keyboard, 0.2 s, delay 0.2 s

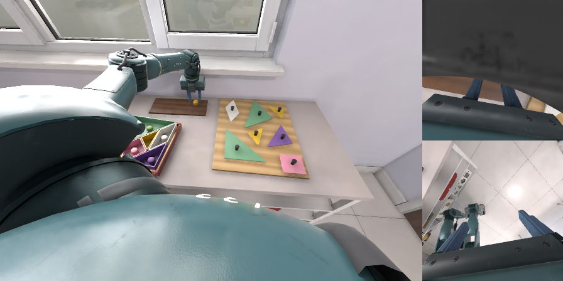R 461 216 -126, 0 100 0, 77 0 -64, 110. L -85 471 681, 0 99 14, 100 0 -7, 40. Base. Head 40 50. Camera 526, 0 77 64, 100 0 0

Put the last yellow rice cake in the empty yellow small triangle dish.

L> f7 w2
